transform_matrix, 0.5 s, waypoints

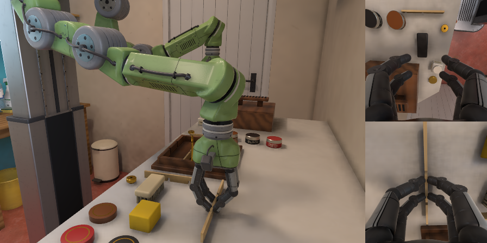R 649 -267 26, 0 0 -100, -100 -6 0, 0, tips 19 -7 146, 18 9 146, -18 8 146, -18 -8 146. L 479 300 174, 0 0 -100, -100 -6 0, 55, tips 18 36 147, 18 -36 146, -18 -36 146, -18 35 147. Base. Camera 763 -740 333, -36 90 -26, 93 37 0
right matrix: 0.056 -0.998 -0.002 0.649 -0.998 -0.056 0.000 -0.267 0.000 0.002 -1.000 0.026; gripper: 0.000; thumb: 0.019 -0.007 0.146; index: 0.018 0.009 0.146; middle: -0.018 0.008 0.146; ring: -0.018 -0.008 0.146
left matrix: 0.058 -0.998 -0.001 0.479 -0.998 -0.058 0.001 0.300 -0.001 0.001 -1.000 0.174; gripper: 0.055; thumb: 0.018 0.036 0.147; index: 0.018 -0.036 0.146; middle: -0.018 -0.036 0.146; ring: -0.018 0.035 0.147
base: 0.000 0.000 0.000

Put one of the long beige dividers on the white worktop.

right matrix: 0.056 -0.998 -0.001 0.649 -0.998 -0.056 0.000 -0.266 0.000 0.001 -1.000 0.020; thumb: 0.019 0.002 0.142; index: 0.018 -0.003 0.140; middle: -0.018 -0.005 0.140; ring: -0.018 0.005 0.141
left matrix: 0.058 -0.998 0.000 0.479 -0.998 -0.058 0.001 0.300 -0.001 0.000 -1.000 0.174; gripper: 0.056; middle: -0.018 -0.035 0.146; ring: -0.018 0.036 0.147
